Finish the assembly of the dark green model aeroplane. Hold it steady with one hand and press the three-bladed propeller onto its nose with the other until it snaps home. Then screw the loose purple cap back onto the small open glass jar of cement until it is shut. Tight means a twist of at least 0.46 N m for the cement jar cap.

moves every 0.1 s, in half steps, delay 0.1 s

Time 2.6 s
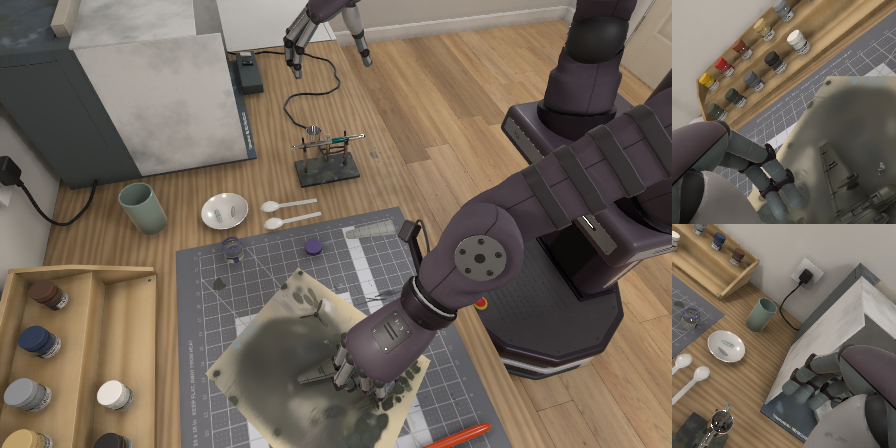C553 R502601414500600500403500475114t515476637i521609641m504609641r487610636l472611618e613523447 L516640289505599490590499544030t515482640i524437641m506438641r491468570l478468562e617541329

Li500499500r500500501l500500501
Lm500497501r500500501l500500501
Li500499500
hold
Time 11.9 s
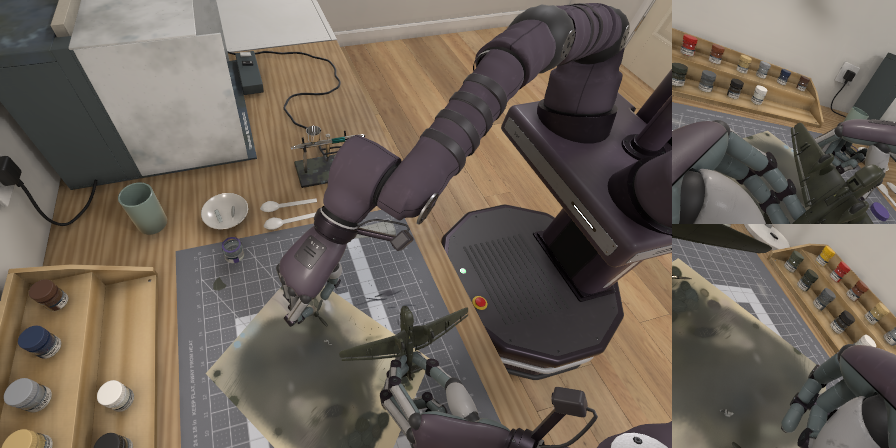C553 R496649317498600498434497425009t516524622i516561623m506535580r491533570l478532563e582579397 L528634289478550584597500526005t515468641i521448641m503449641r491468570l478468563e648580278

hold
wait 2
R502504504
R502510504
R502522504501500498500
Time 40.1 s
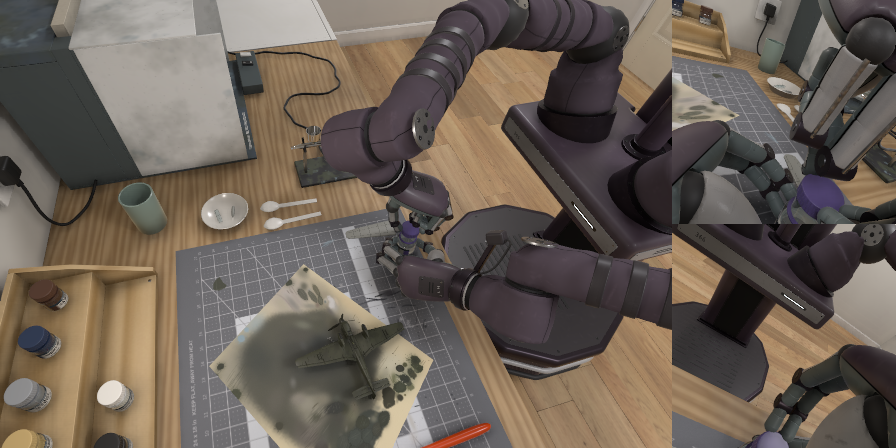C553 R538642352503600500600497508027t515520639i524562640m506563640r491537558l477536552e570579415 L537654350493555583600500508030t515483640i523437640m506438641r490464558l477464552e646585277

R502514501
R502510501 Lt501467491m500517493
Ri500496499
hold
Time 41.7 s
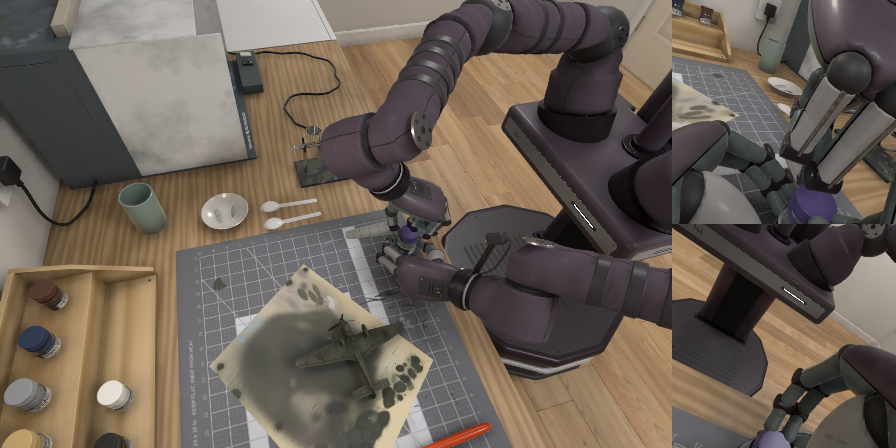C553 R538645352503600500600497504025t515521639i524561640m506562640r491536557l477536552e566583419 L537654350493555583600500508031t515483640i523437640m507438641r490464558l477464552e646585277

R502504504498610499500
R502502504498626499500
R503502502498632499500
R502504504498634499500
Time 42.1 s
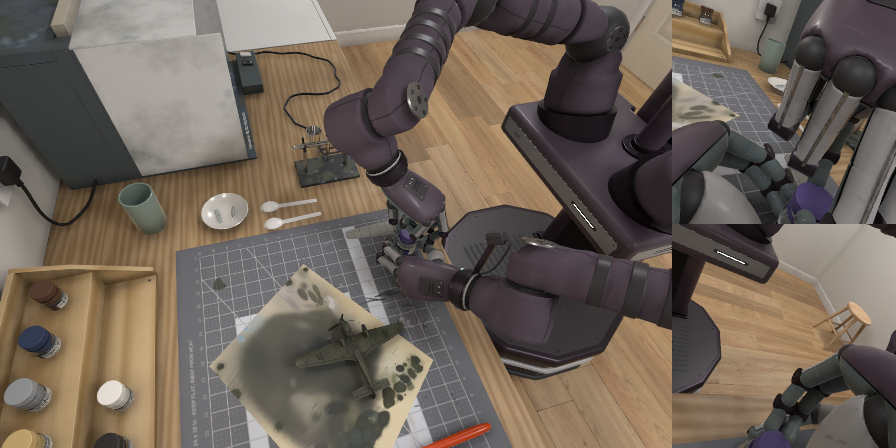C553 R538645352502600499589498455025t515521639i524561640m506562640r491536557l477536552e563576436 L537654350493555583600500508031t515483640i523437640m507438641r490464558l477464552e646585277

R502504504498634499500
R502504504497634501500
R502504504497630501500
R501504503497618501500
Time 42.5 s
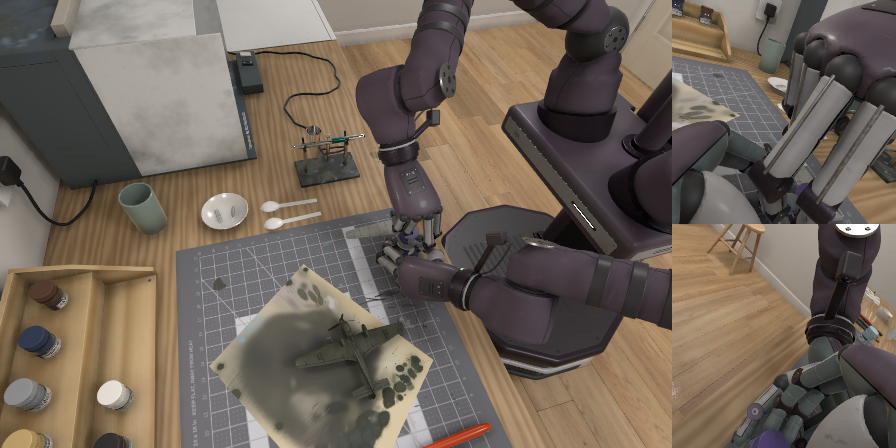C553 R538645352500600499538499408025t515521639i524561640m506562640r491536557l477536552e569559449 L537654350493555583600500508031t515483640i523437640m507437641r490464558l477464552e646586277

R499504504497606501500
R499502504497594501500e609408419
R499502504496582502500
R499502504496572502500
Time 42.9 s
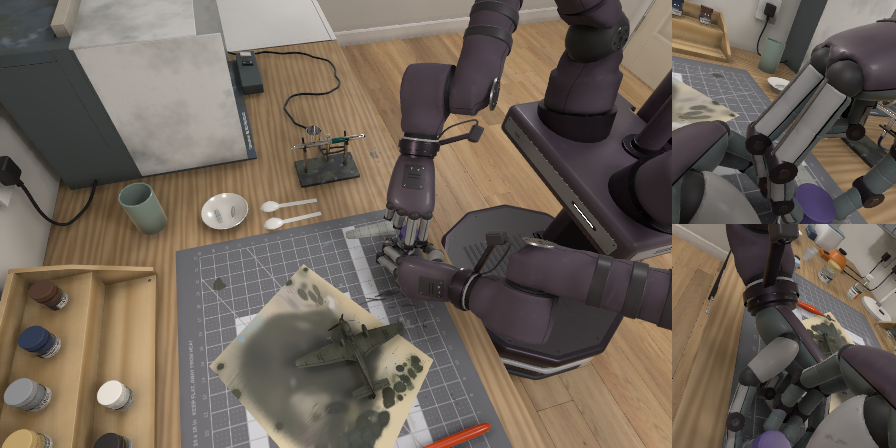C553 R538645352500600499480499402025t515521639i524560640m506562640r491536557l477536552e585541442 L537654350493555583600500508031t514483640i523437640m507437641r490464558l477464552e646586277

R499502504499566502500
R499502504499568502500 Lt502473494
R499502504502572501500
R499502504501576503500
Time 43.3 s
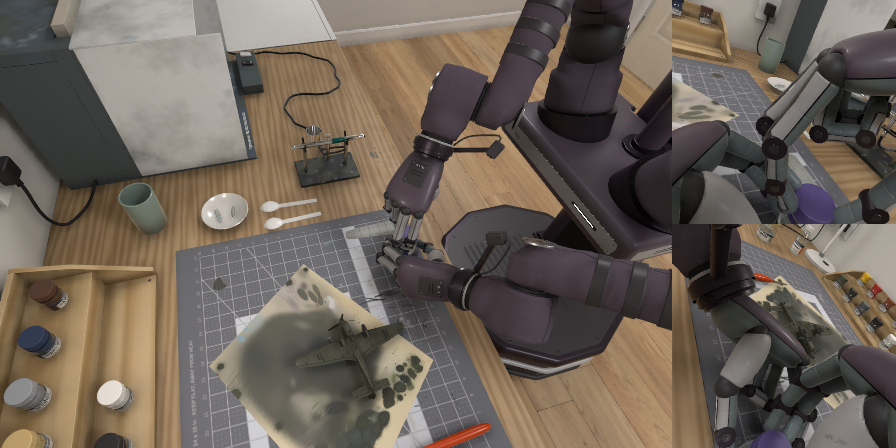C553 R538646352499600498445498416025t515521639i524560640m506562639r491536557l477536552e602533426 L537654350493555583600500508031t514483640i523437640m507437641r490464558l477464552e645586277

R499502504502582501500
R498502503503596502500
R498500503503612502500e663600333
R498500503502624504500
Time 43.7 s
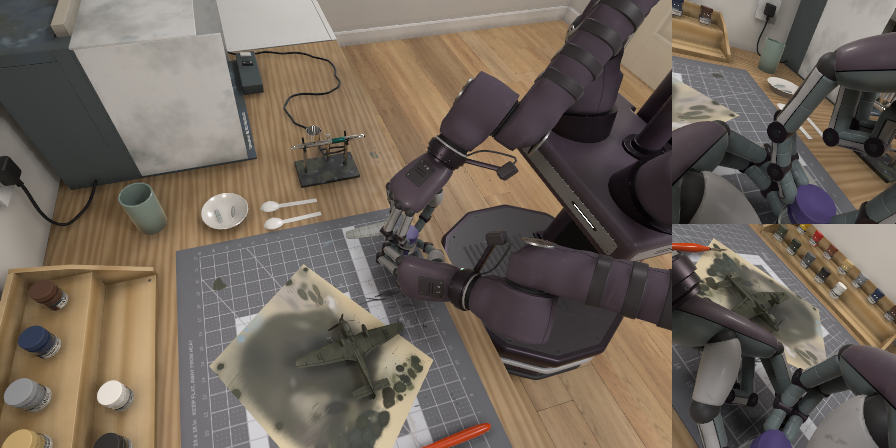C553 R538646352499600499416499446025t515521639i524560640m506562639r491536557l477536552e624536404 L537654350493555583600500508031t515483640i523437640m507437641r490464558l477464552e645586277

R498498503502632504500
R499500502502634504500
R501500503502632504500
R502502501502614504500
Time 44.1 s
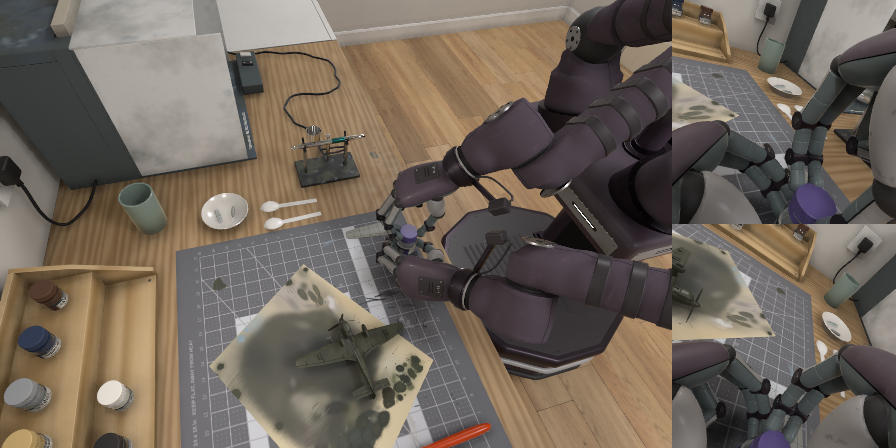C553 R537645352499600500401499511025t515521639i524560640m506561640r491536557l477536552e643555382 L537654350493555583600500508031t515483640i523437640m507438641r490464558l477464552e645585277

R503502502503592502500
R502502504503560502500
hold
hold
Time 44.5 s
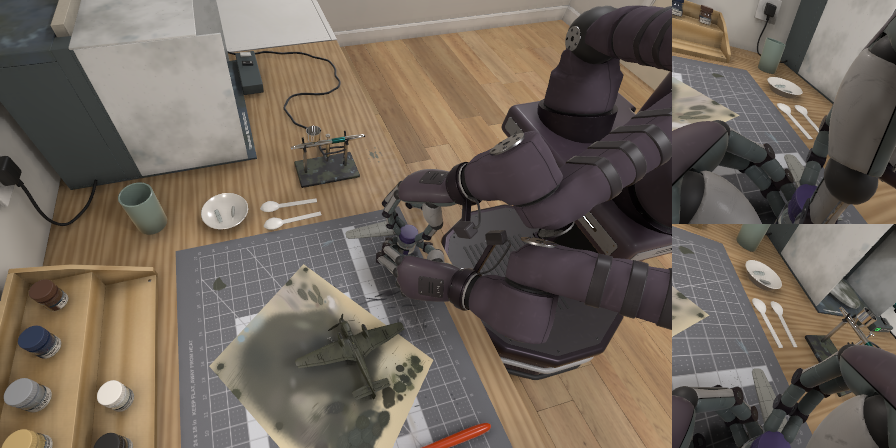C553 R537645352498600501418498557025t515521639i524560640m506562640r491536557l477536552e642568374 L537654350493555583600500508031t515483640i523437640m507438641r490464558l477464552e645585277

hold
hold
hold
Rt501520495i499491497m500491497
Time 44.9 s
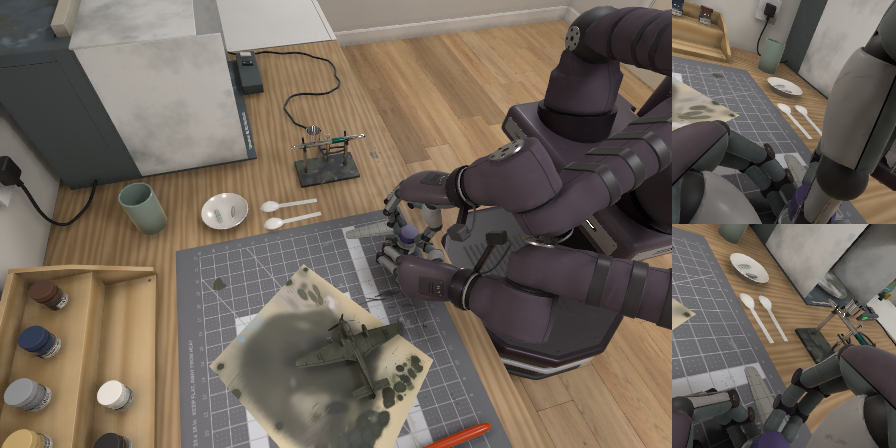C553 R537645352498600502423497564025t515521639i524560640m506562640r491536557l477536552e642570373 L537654350493555583600500508031t515483640i523437640m507438641r490464558l477464552e645585277

Rt500507499i500497499m500497499
Rt500499500i500501500m500501500
Rt500497500i499504500m500503500
Rt500496500i499505500m500505500
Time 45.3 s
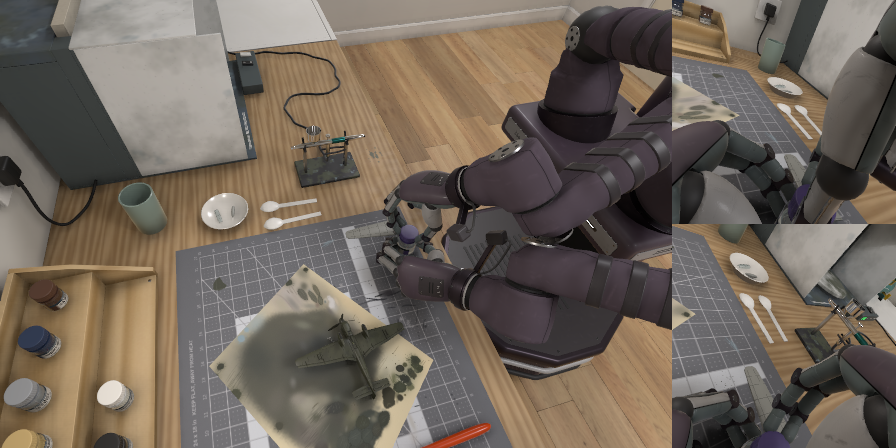C553 R537645352498600503424497564027t515519640i525561640m506562640r491536557l477536552e641570373 L537654350493555583600500508031t515483640i523437640m507438641r490464558l477464552e645585277

Rt500494500i500510500m500508500r500498505l501498504
Rt500494500i500507500m500506500r500496508l501496507
Rt500497500r500496508l501497507
Rt500501500r500499507l500499506
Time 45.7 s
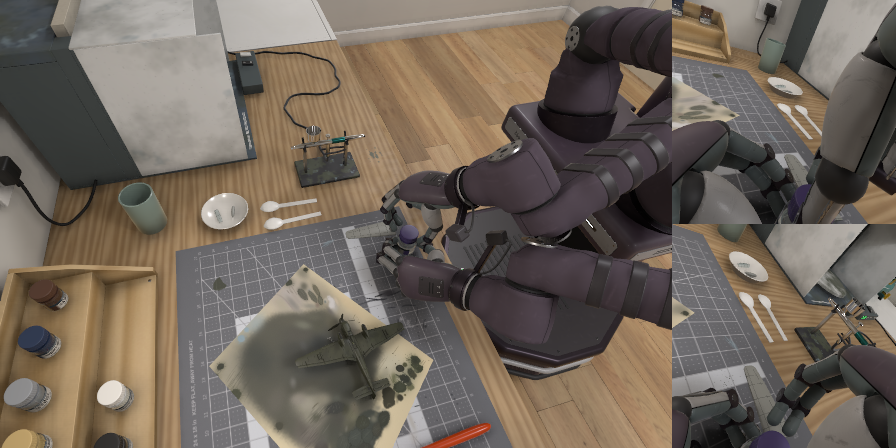C553 R537646352498600503424497565042t515513639i524570640m506570640r491534562l478533556e641570373 L537654350493555583600500508031t515483640i523437640m507438641r490464558l477464552e645585277

Rt500501500r500500505l500500504
Rt500501500 Lt502473493m499514495
hold
hold
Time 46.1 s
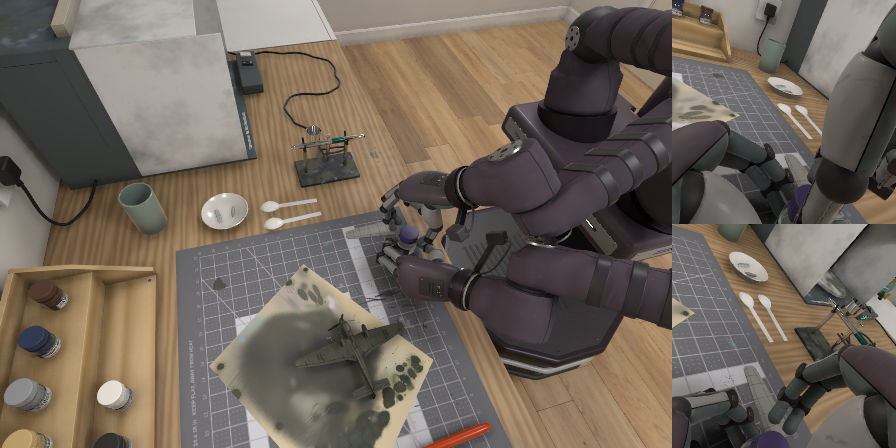C553 R537646352498600503424497565042t515513639i524571640m506571640r491532570l478532562e641570373 L537654350493555583600500508031t515483640i523437640m507438641r490464558l477464552e645585277

R502498501498466499500
R502498501498432499500
R502498501498404499500
R503498502498392499500
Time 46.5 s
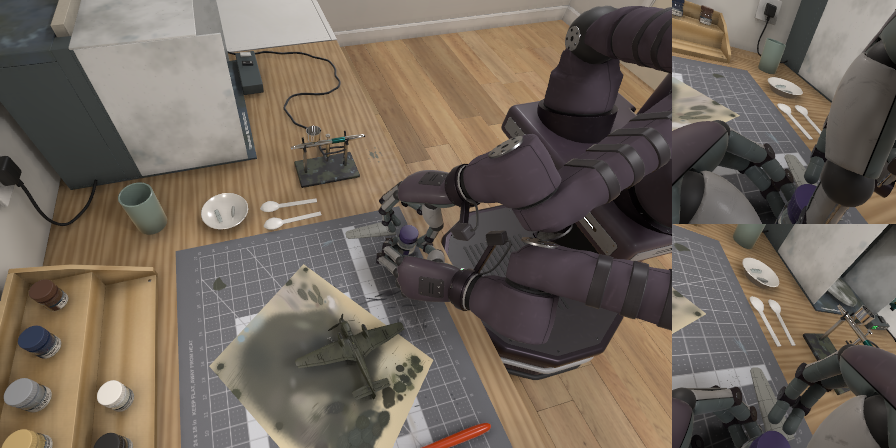C553 R537646352499600502416498554042t515513639i524571640m506571640r491532570l478532562e643567374 L537654350493555583600500508031t515483640i523437640m506438641r490464558l477464552e645585277

R503498502498386499500
R503500502498384499500
R503500502498384499500
R503500502498386499500
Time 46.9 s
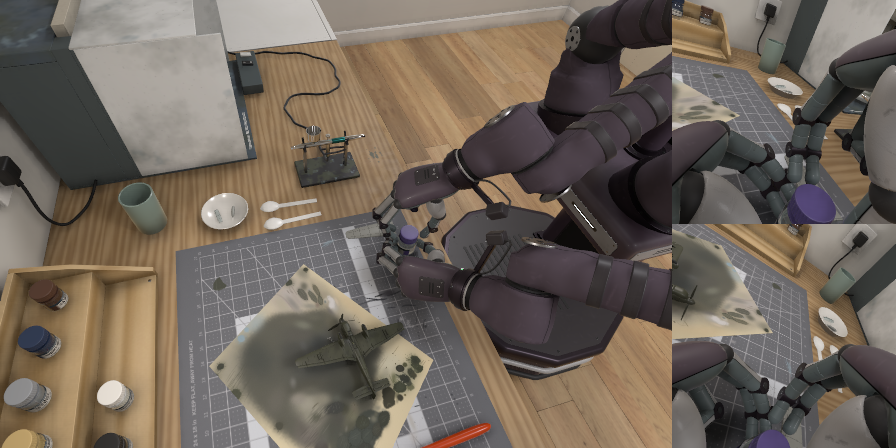C553 R537646352500600501400500498042t515513639i524571640m506571640r491532570l478532562e641551384 L537654350493555583600500508031t515483640i523437640m506438641r490464558l477464552e645585277

R503498499496390499500
R503496499496396499500i500501501
R501490498494418501500m501501501
R501488496494446501500
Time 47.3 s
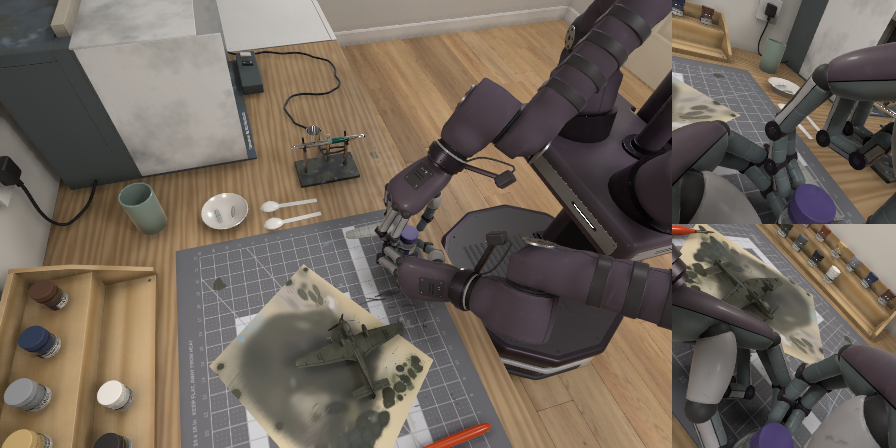C553 R538647353501600502418502442041t515513639i524571640m505569639r491532570l478532562e621536405 L537654350493555583600500508031t516483640i523437640m506438641r490464558l477464552e646585277

Rm502503502
R502494497m502504502
hold
Rm501505501
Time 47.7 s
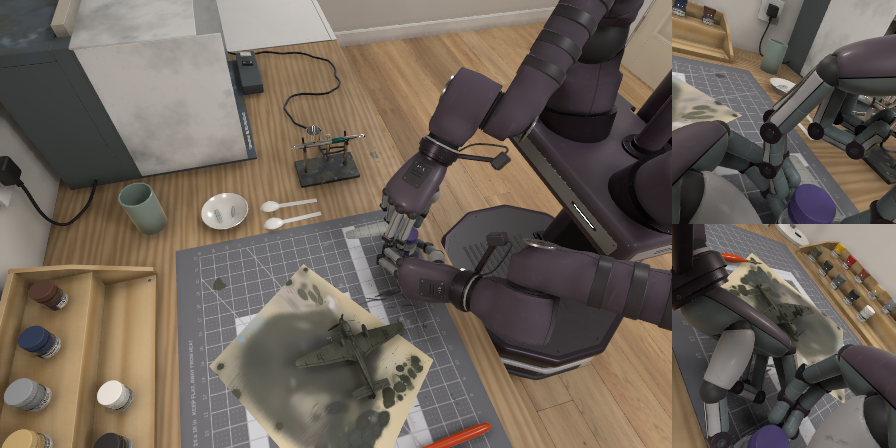C553 R537646352499600500434499425041t515513639i523571641m506568640r491532570l478532562e610533417 L537654350493555583600500509031t516483640i523437640m506438641r490464558l477464552e646586277

R502500501t500501500i500498500m501501501 Lt500473493
Rt500505500i500494500m500496500 Lt501466490i498517493m500517492
Rm500495500 Lt501464490i498518493
Rt500505500i500494500m500494500 Lt501464489m499518492
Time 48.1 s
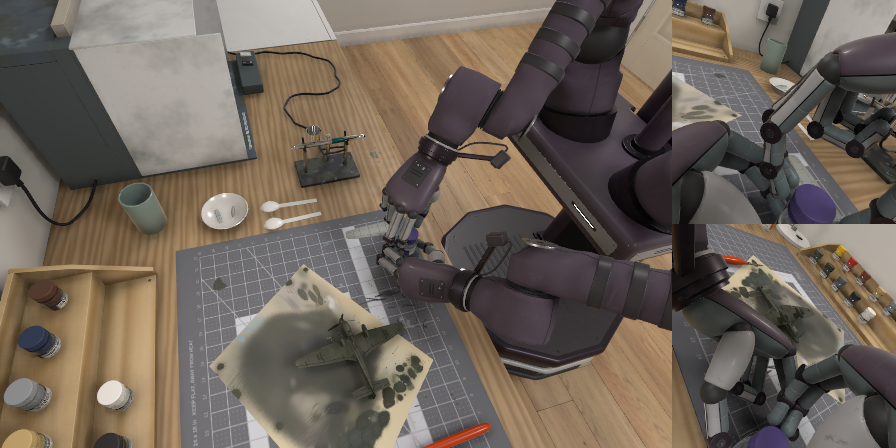C553 R537646352500600499434499425040t515514639i523570641m507568641r491532570l478532562e609533418 L537654350493555583600500509031t516483640i523437640m506438641r490464558l477464552e646586277

Rt500504500i500494500m500495500
Rt500499500i500494500m500495500
Ri500497500m499500500
Rt501514497i499494497m499494497r500500499l500500499
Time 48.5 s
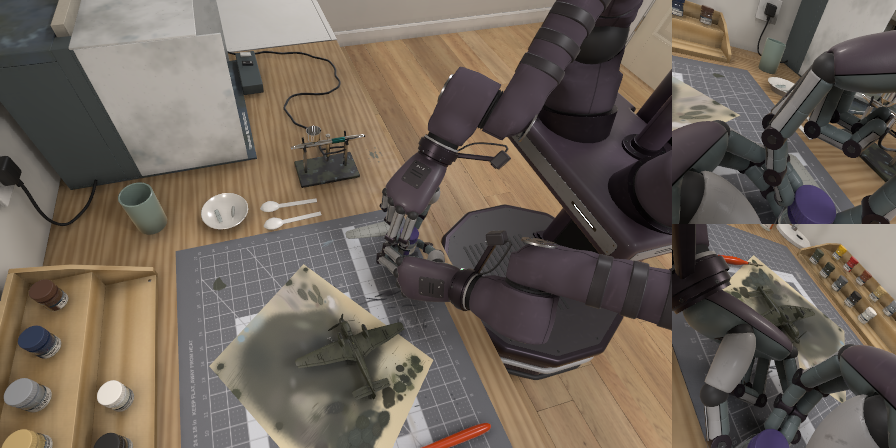C553 R537646352500600499434499425029t515517640i524562641m507561641r491532570l478532562e609533418 L537654350493555583600500508030t515483640i523438640m506438641r490464558l477464552e646585277

Rt502529493i498489495m499488494r500500496l500500497
Rt503537489i497484493m500484492
Rt502529492i498486495m500487494r500500496l500500497
Rt502529492i498484494m500486494r500501496l500501497
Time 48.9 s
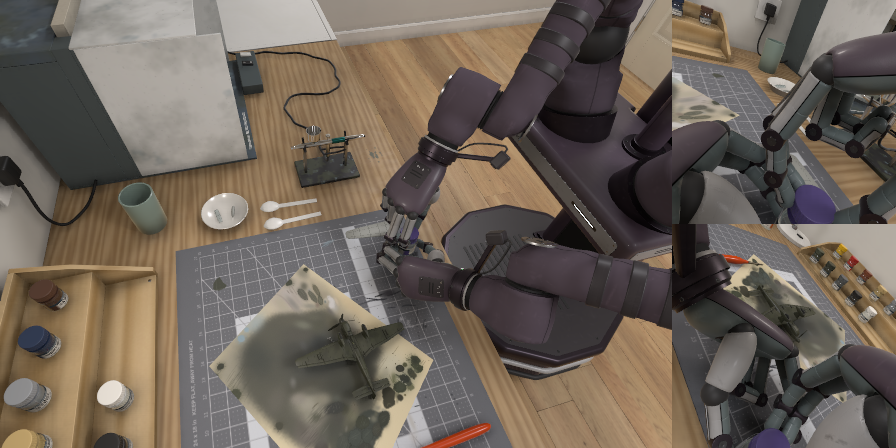C553 R538646352500600500434500425025t515520639i523561640m506560640r491532566l478532560e609533418 L537654350493556583600500508030t515483640i523438640m506438641r490464558l477464552e645585277

Rl500501497
Rt503530491r500501497l500501497
R502500501500514500500t503531491m499486494r500501497l500501497
R502502501500534500500
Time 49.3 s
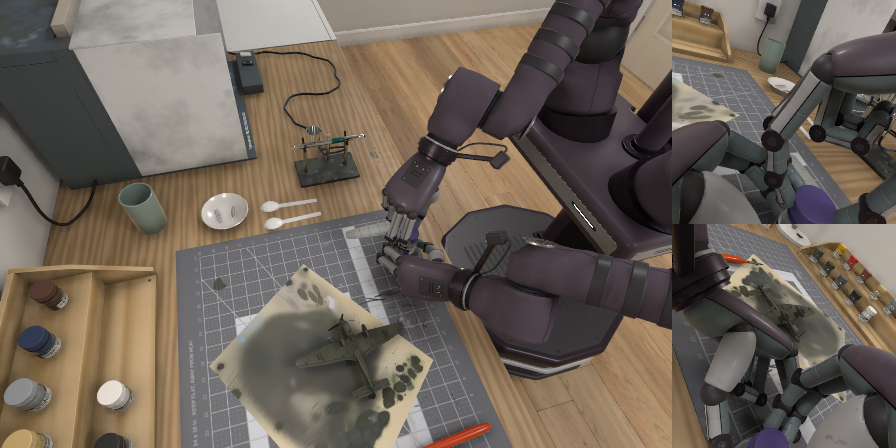C553 R537646352500600500434500425025t514520639i524561640m507560640r491533563l478533557e609533418 L537654350493556583600500508030t515483640i523438640m506438641r490464558l477464552e645585277

R503506502502564501500i497484494r500501497l500501497
R502508504502590501500t505534489i497483493m499484493r500501498l499501498
R501508506502612501500r500502498
R499506504502628501500l499501499
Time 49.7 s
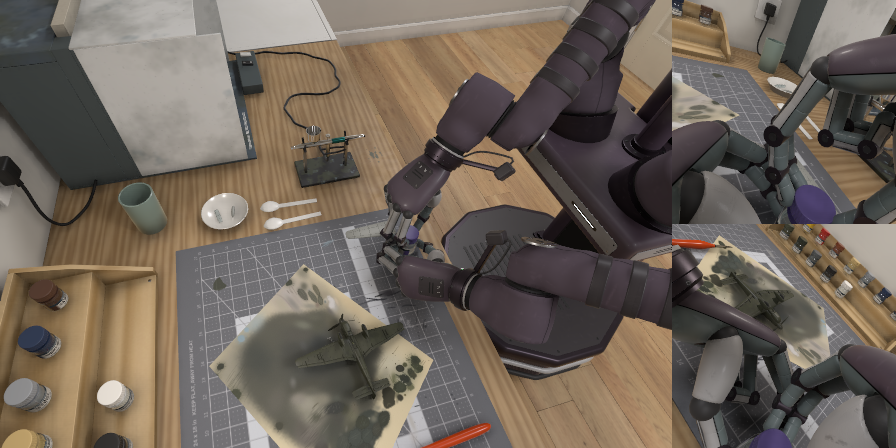C553 R538646352501600500421501439024t513520639i524560640m506560640r491534559l478534553e622536404 L537654350493555583600500508030t515483640i523438640m506438641r490464558l477464552e645585277

R501504503501626503500t506534489i496484494
R502504504502612504500
R502504504502584504500t511534489 Lt504465489m499519491
R504504505502552504500
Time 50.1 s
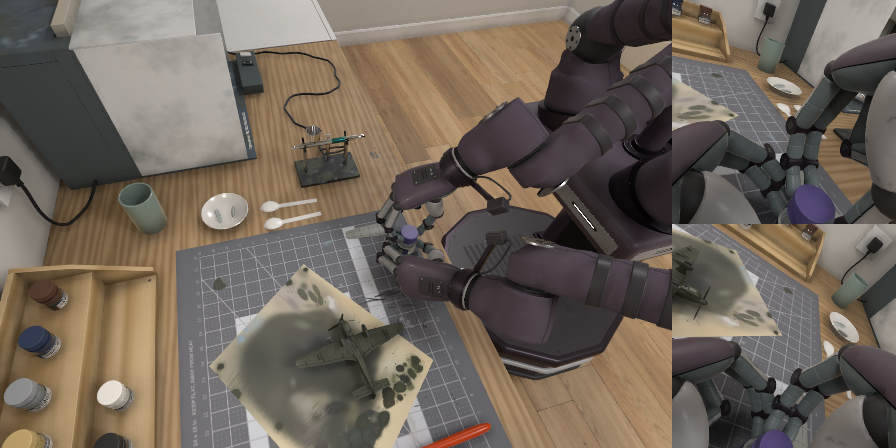C553 R537647352501600499400501505023t508521639i524558639m506560640r491536558l477535552e642554382 L537654350494555583600500508030t513482639i524437641m506437642r490464558l477464552e645586277

R504504505502528501500t515534489m500482492 Lt505466490i497519492m499520491
hold
Rt517534489
hold
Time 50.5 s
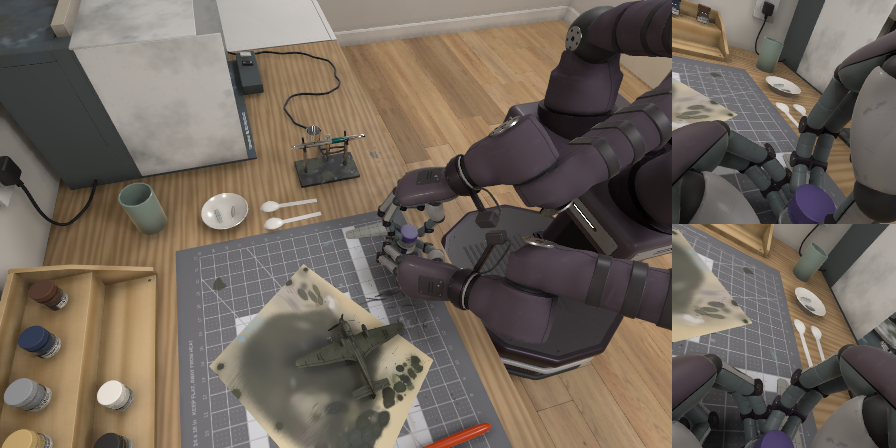C553 R537647352499600500403499526023t506522639i524558640m507561640r491536558l477535552e645561378 L538654350494556583600500507029t513481639i524437641m506437642r490464558l477464552e645586277

Rt519534488
R502504504500512500500
R502504504500532500500 Lt507467490i497520491
R502504504500542500500t519534488i496484493m498481491
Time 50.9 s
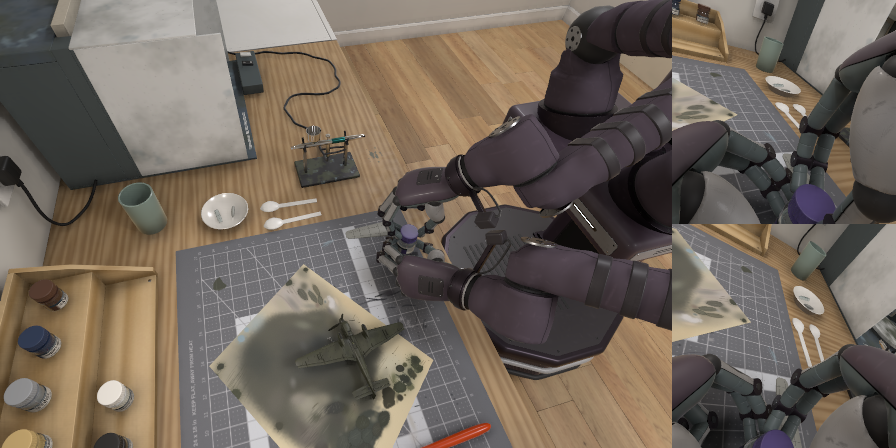C553 R537647352499600500404499528023t508522639i524559640m507561640r491536558l477535552e645561377 L538654350494556583600500507029t513481639i524437641m506437642r490464558l477464552e645586277

hold
R502504504499522497500t520535488
hold
hold
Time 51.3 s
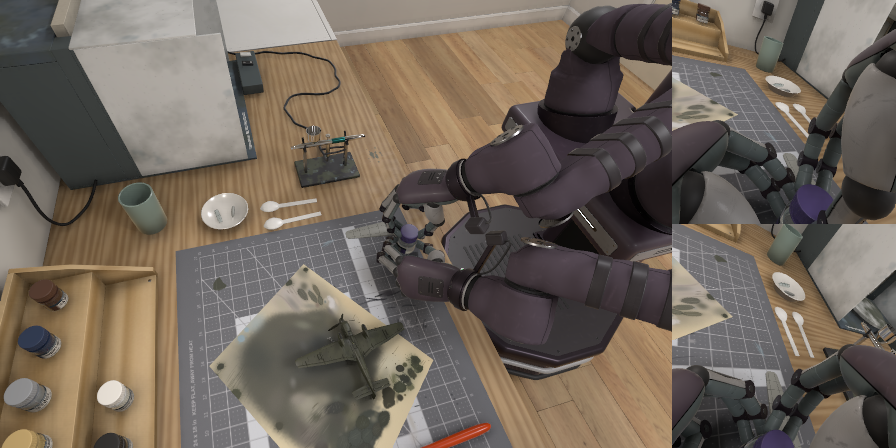C553 R537647352499600500409499542023t508522639i524559640m506561640r491536558l477535552e645565375 L538654350495556583600500507029t513481639i525437641m506437642r490464558l477464552e645586277

hold
R503504502500504500500 Lt509467491i495521491m499520490
hold
hold
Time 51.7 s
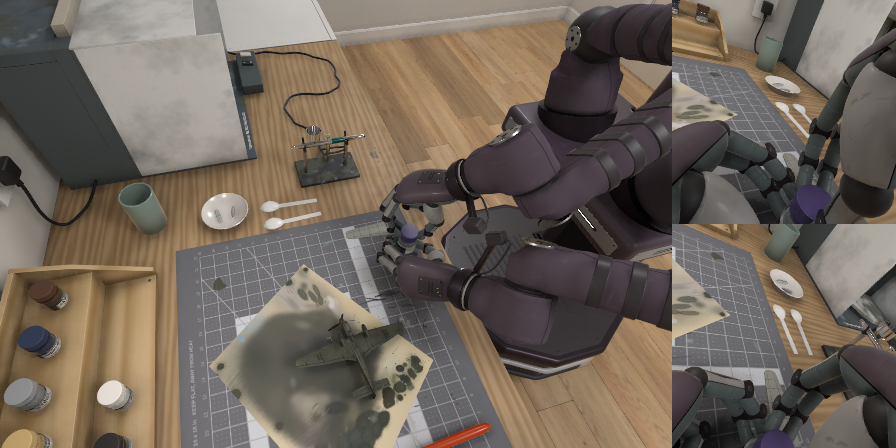C553 R538647352500600500410500544023t509521639i524559640m505561640r491536558l477535552e644565375 L538654350495556583600500506029t513481639i525437641m506437642r490464558l477464552e645586277

Rt512520495i498491497m500489496
Rt501502500i500499500m500499500 Lt510468491i497520491
Rt500498500i500502500m500502500
R502504504t501496500i500504500m500503500
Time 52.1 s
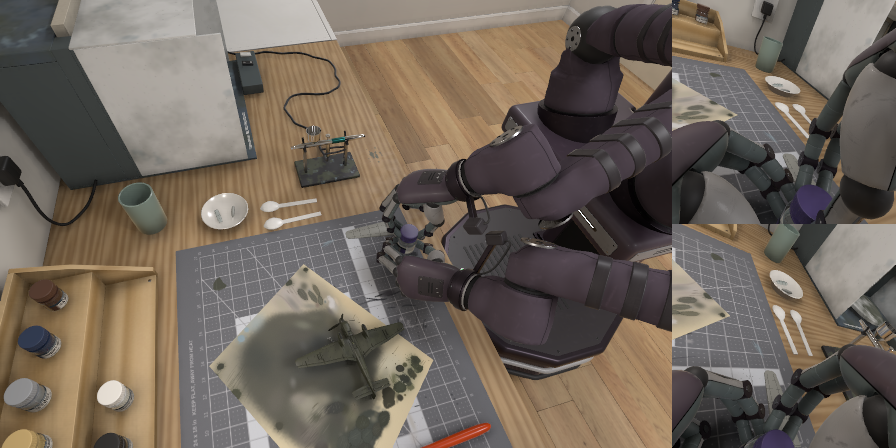C553 R537647352499600500410499544025t508521639i524559640m506562641r491536558l477535552e645566375 L538654350495556583600500506029t513481639i523437641m506438642r490464558l477464552e645586277

Rt503491500i500510500m500507499r500499502l500499502 Lt507467491m499517492
Rt504491500i500513500m500509499r500498506l501498505
Rt505494500i499512500r500496508l501498505 Lt500466491i498518493m500514493
Rt505496501i499503500m500502500r500497508l501499506
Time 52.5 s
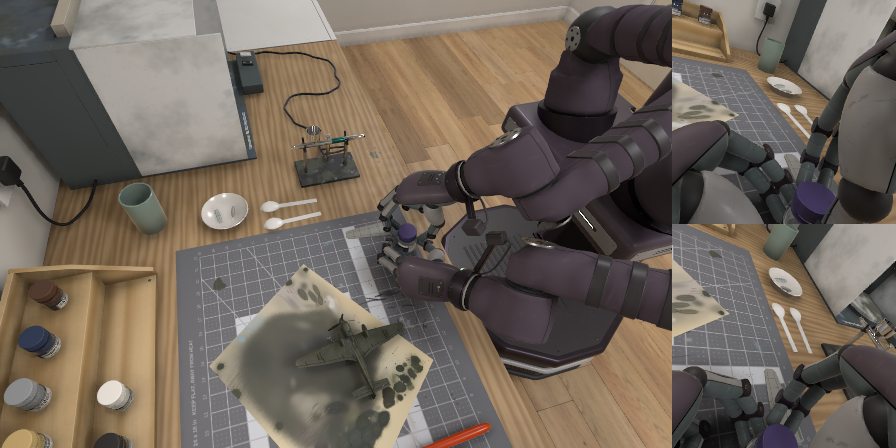C553 R538647352500600500411499545037t510516639i524567640m506569640r491535559l477535553e644566375 L537654350494556583600500508029t521483640i522438640m505441640r490464558l477464552e645586277

R502500501t505497501m500498500r500499506l500499505
Rt504497501l500498505 Lt500466491
Rt504497501r500500502
Ri500499501
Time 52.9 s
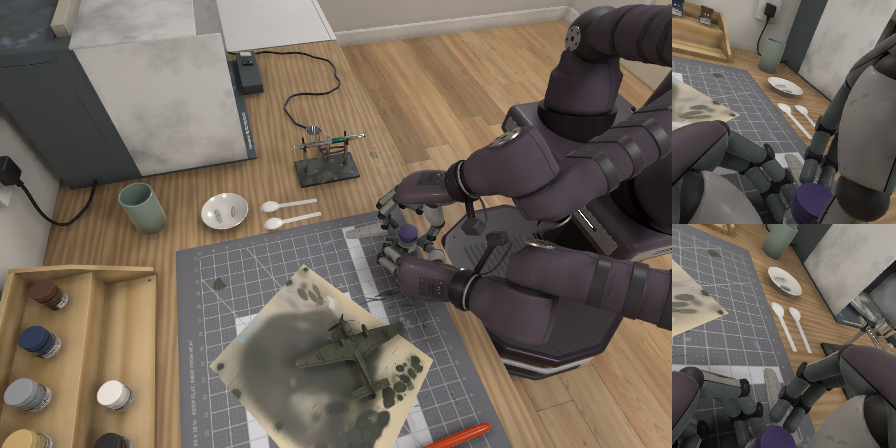C553 R538647352500600500411500545044t515513639i523572640m506572640r491532569l478532561e644566375 L537654350493555583600500508030t518484640i523438640m506440640r490464558l477464552e646586277

hold
hold
Rt501497500 Lt501466491i498517493
R502494501
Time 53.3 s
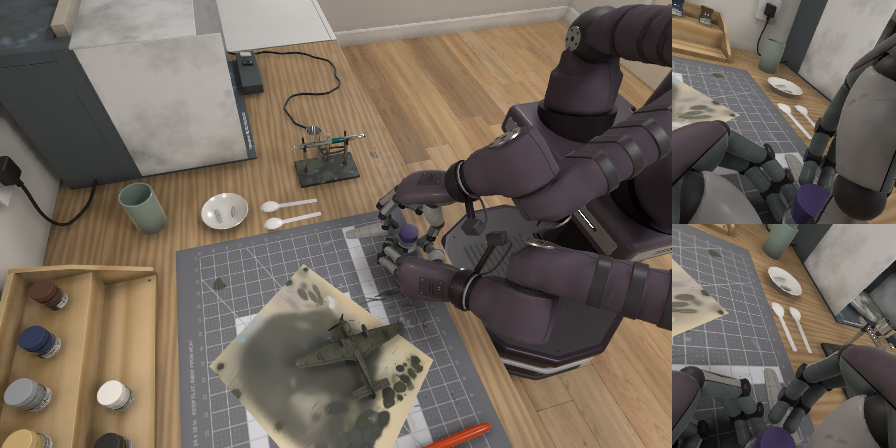C553 R538647352500600500411500545044t516513640i523571641m506572640r491532570l478531562e644566375 L537654350493555583600500508030t517484640i523438640m506440640r490464558l477464552e646586277

R502482501
R501462503t500497500
R499440509500494500500
R498424518500484500500t499501500 L501496503
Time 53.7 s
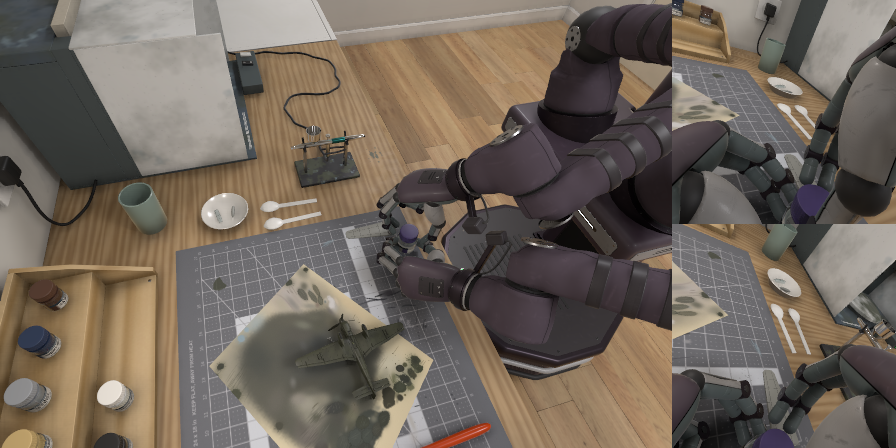C553 R538645352500600500411500545046t517510640i523571641m506572640r491532570l478531562e644565375 L537654350493555583600500508030t516484640i524438640m506439641r490464558l477464552e645585277

R495414528500472500500t499502500 L501492503
R492416540500458500500t499502500 L499480502
R488424553500444500500 L490464500
R487434561500434500500 L476448500
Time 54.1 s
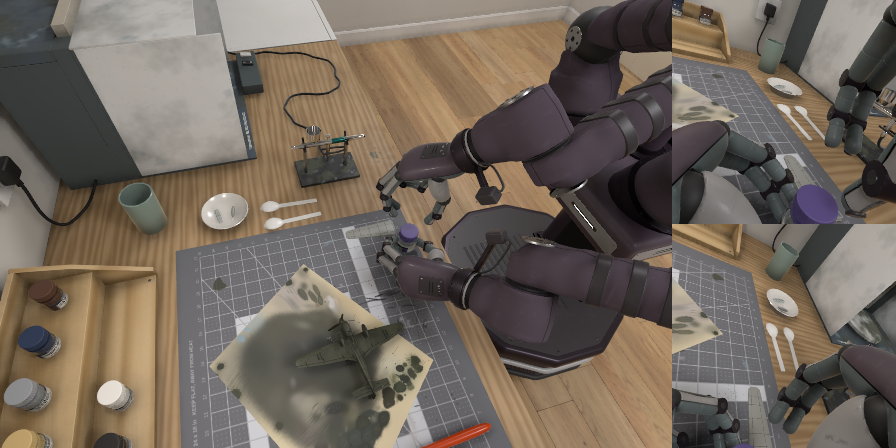C553 R537633355500600500406500534045t516511640i523571641m506572640r491532570l478531562e646555381 L537653350493555583600500508030t516483640i524438640m506439641r490464558l477464552e645585277

R485442568500426500500 L452432499500498500500
R486446570499424502500 L429428497500496500500
R486446570499424502500 L404434495500490500500
R484446574499428502500 L385448494500484500500
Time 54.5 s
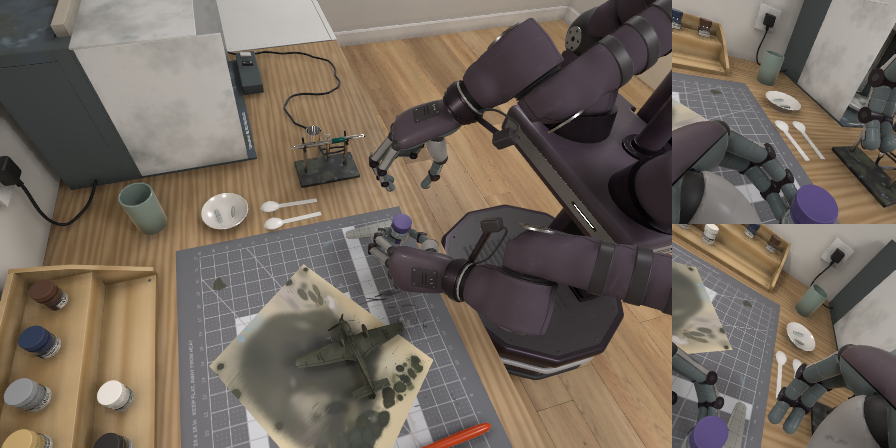C553 R534624365500600501400500497045t515512640i523571641m506572640r491532570l478531562e642538397 L531645350493555583600500509030t516483640i524438640m506439641r490464558l477464552e642580279

R482448580500434500500 L372466492500478500500
R478452592500444500500 L364480494499472502500
R475456607498458499500 L359488493499468502500
R471460621497472501500 L356492494499466502500
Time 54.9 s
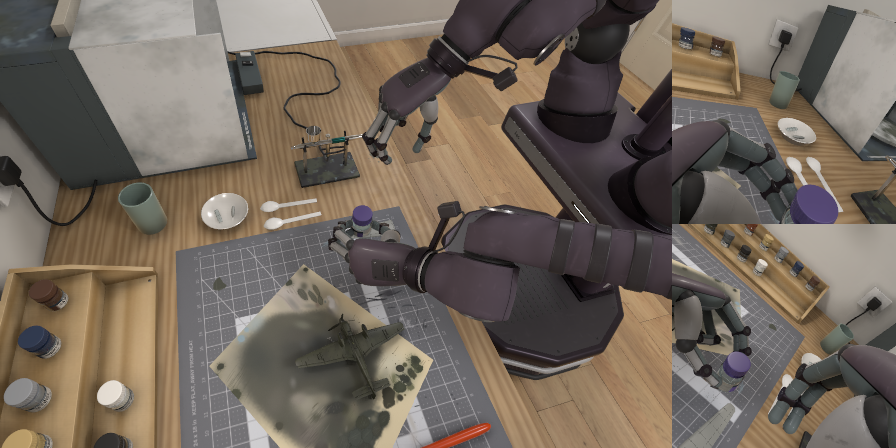C553 R531616376500600501408500461045t515512640i523571641m506572640r491532570l478531562e632524422 L512639348485555582598499518030t516483640i524438640m506439641r490464558l477464552e630576286

R469464634 L358494492499466502500
R468468636 L358498492499466502500
R469472634 L359504493499466502500
R472474619 L362514493499470502500t501466491
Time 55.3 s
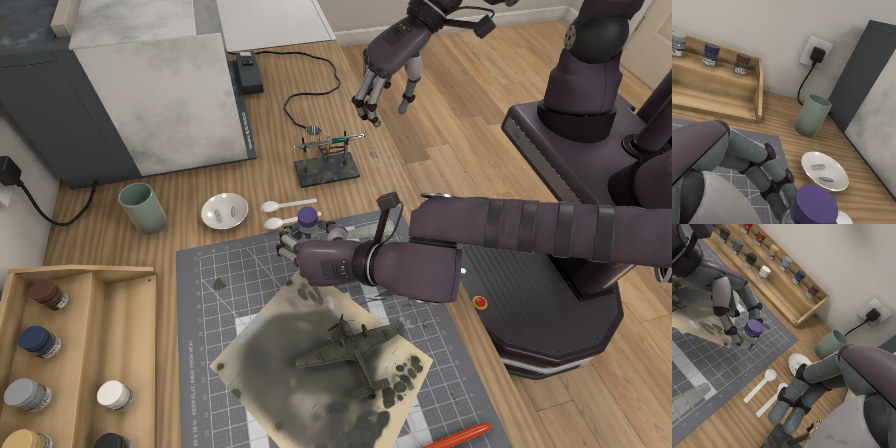C553 R527611393500600500413500451045t515512640i523571641m506572640r491532570l478531562e626520444 L492638347473555579595499533030t516483640i524438640m506439641r490464558l477464552e614573299

R479480597 L368528495499476502500
R486484570 L382544495497482501500
R493490542 L404558495
L429564495
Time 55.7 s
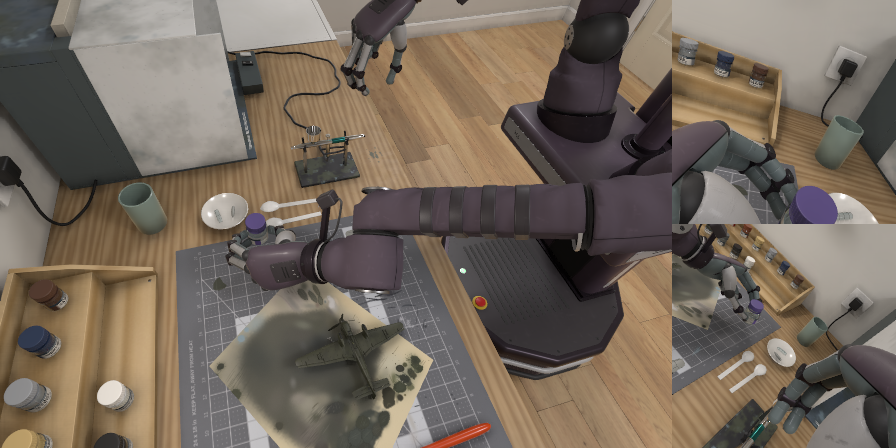C553 R522607412500600499413499450045t515512640i523571641m506572640r491532570l478531562e625519457 L467642346461555574588499547030t514483640i524438640m506439641r490464558l477464552e599580313

L455560496499496502500
L473550496
L488536497t505467491m500517492
L497524498
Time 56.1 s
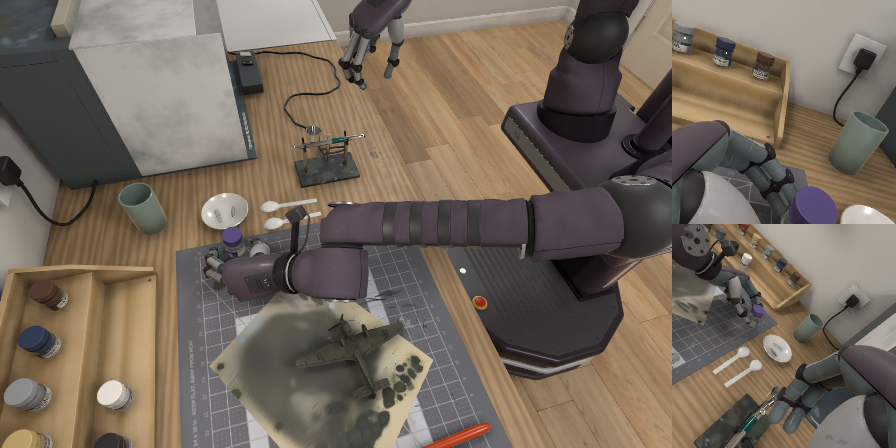C553 R522606414500600499413500450045t515512640i523571641m506572640r491532570l478531562e625519458 L457651345460555573587500549030t513483640i524438640m506439641r490464558l477464552e591593320

hold
hold
R502498501
hold
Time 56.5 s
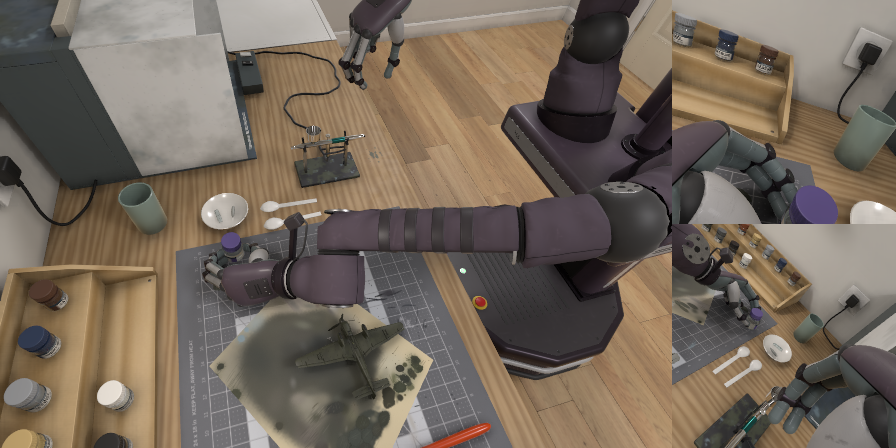C553 R522606414500600500413500450045t515512640i523571641m506572640r491532570l478531562e625519458 L457654345459555572587500549030t514483640i524438640m507439641r490464558l477464552e591596321

hold
hold
Lt502481497i498509497m499509497
Lt500498500i500501500m500501500
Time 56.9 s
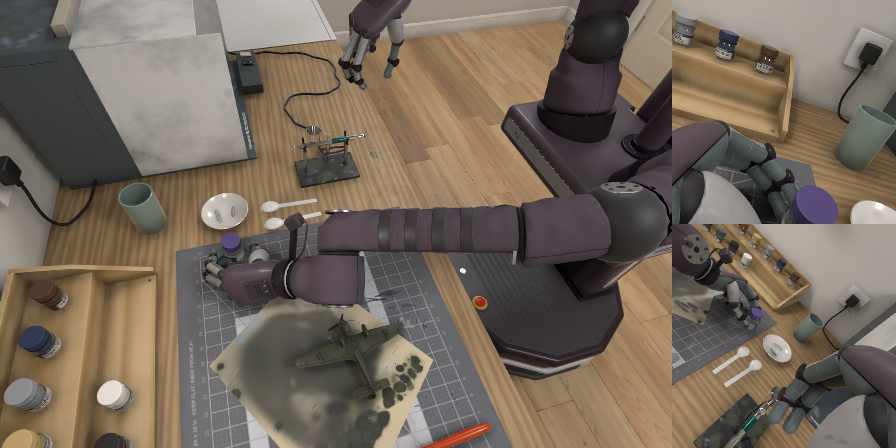C553 R522606414500600500413500450045t515512640i523571641m506572640r491532570l478531562e625519458 L457654345459555572587500549030t515483640i524438640m507439641r490464558l477464552e591596321

Lt500502500i500498500m500498500
Lt500504500i500496500m500496500
Lt500507500i500491500m500488500r500501502l500501502
L502498501t500509499i500487500m500486499r500502506l501503506
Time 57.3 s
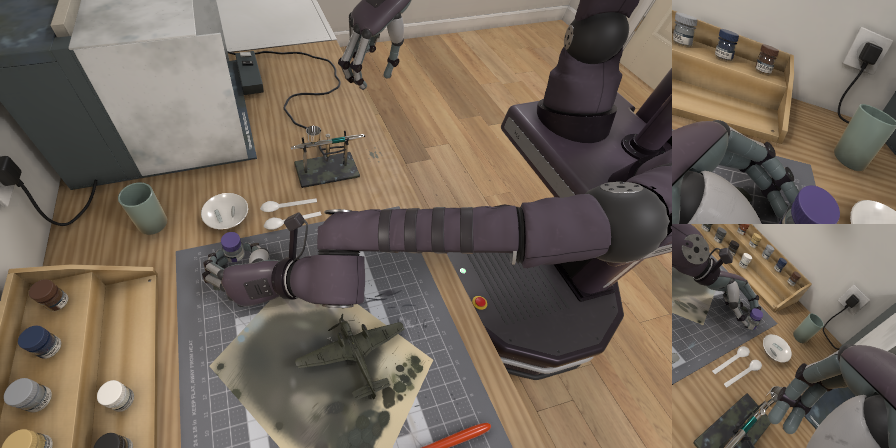C553 R522606414500600500413500450045t515512640i523571641m506572640r491532570l478531562e625519458 L457654345459555572587500549035t515486640i524436640m507437641r490464558l477464552e591596321

Lt500505499i500492500m499490499r501502506l501503507
Lt500501500m499497500r501501507l501503507
Lr501502506
Lt500499500r500502505l500501503
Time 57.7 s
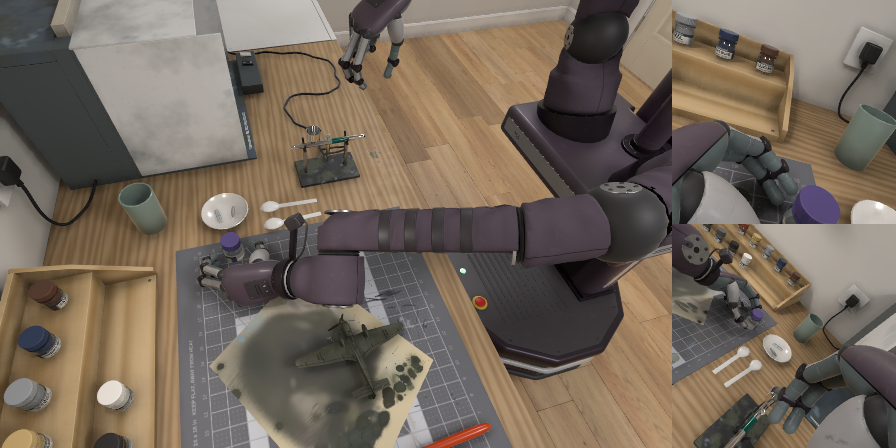C553 R522606414500600500413500450045t515512640i523571641m506572640r491532570l478531562e625519458 L457654345459555572587500549054t515493639i524425640m507424640r491466565l478468559e590596321

hold
hold
L506492495r500500501
L511486488
L518472474
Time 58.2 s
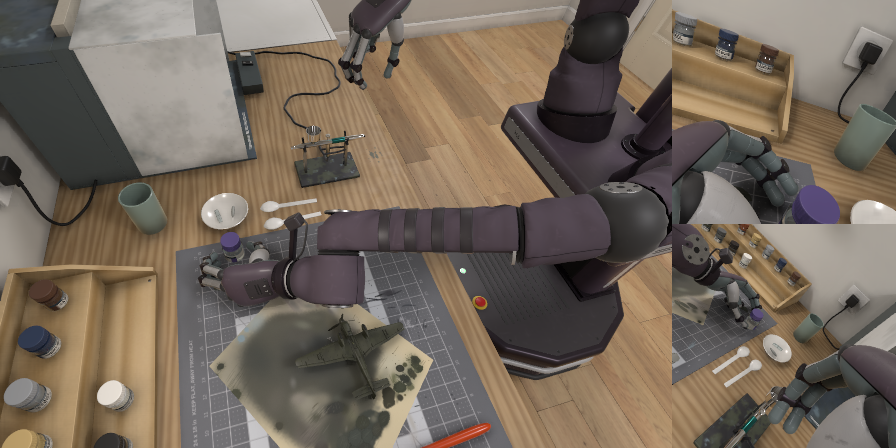C553 R522606414500600500413500450045t515512640i523571641m506572640r491532570l478531562e625519458 L457654345459555572587500549052t515492639i524425640m506425641r491468570l478469562e591596320

L523458463e524474465
L529434450e532460457
L533416445e540450455
L533398445e542442461
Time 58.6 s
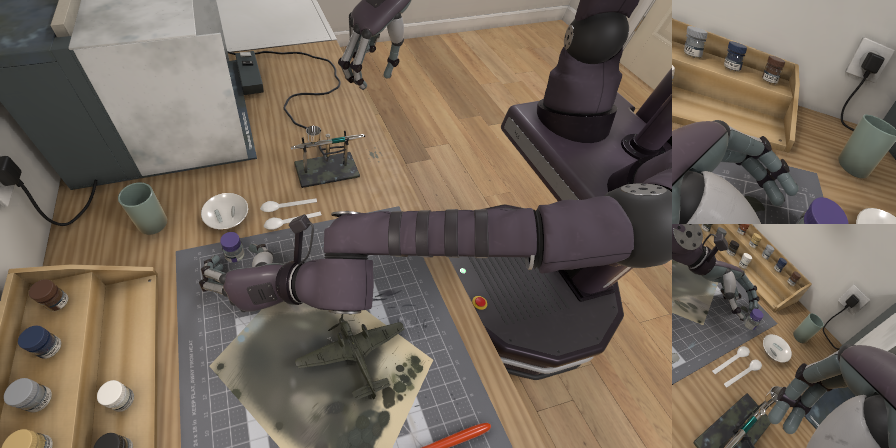C553 R522606414500600500413500450045t515512640i523571641m506572640r491532570l478531562e625519458 L459649339459555572587500550052t515492639i524425640m506425641r491468570l478469562e594591316

L532392449e541442465
L528402459
L523420467
L515448479
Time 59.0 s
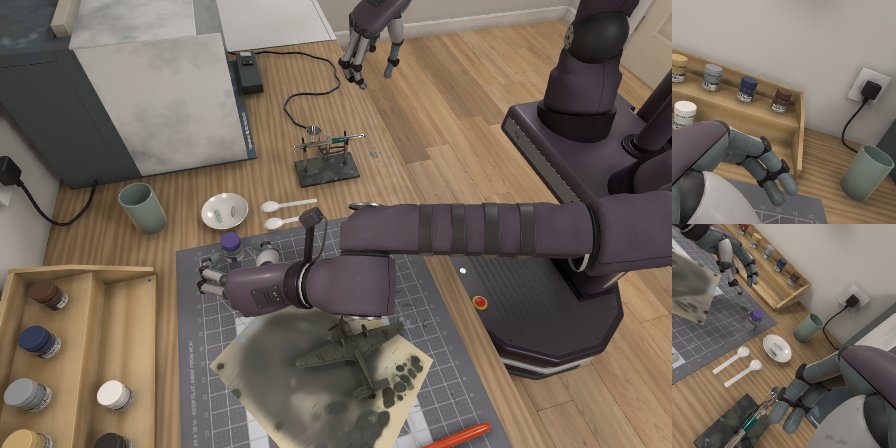C553 R522606414500600500413500450045t515512640i523571641m506572640r491532570l478531562e625519458 L464633331458555572587500550052t515492639i524425640m506425641r491468570l478469562e600582310

L508468488
L505484496
hold
hold
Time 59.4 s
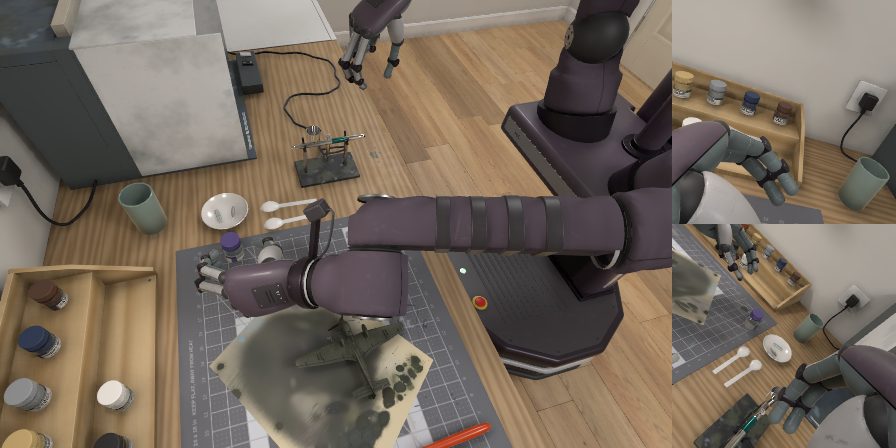C553 R522606414500600500413500450045t515512640i523571641m506572640r491532570l478531562e625519458 L466627329459555572587500549052t515492639i524425640m506425641r491468570l478469562e602579308

hold
hold
hold
hold
